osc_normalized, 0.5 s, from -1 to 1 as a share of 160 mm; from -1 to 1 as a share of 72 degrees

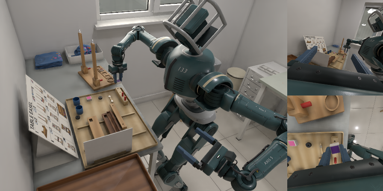R 293 -347 107, 0 0 -100, -99 -17 0, 29. L 302 380 302, 34 -93 14, -94 -35 0, 110. Base. Camera 705 732 876, -39 -69 -61, -89 45 6

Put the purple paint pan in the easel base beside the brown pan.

[-0.152, -0.498, -0.019, 0.000, 0.000, 0.000, 0.58, 0.000, 0.000, 0.000, 0.000, 0.000, 0.000, -1.00, 0.000, 0.000, 0.000]
